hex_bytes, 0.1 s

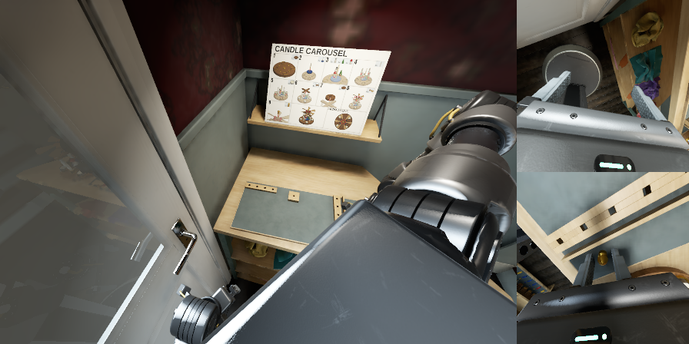R 386 717 325, 0 100 -1, 46 1 89, 32. L -111 689 91, 9 97 24, 72 -23 66, 110. Base. Head -38 47. Camera 749, 0 73 69, 100 0 0

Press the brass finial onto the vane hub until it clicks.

8017FB80C800800800B61800800800800800800000800800800800800
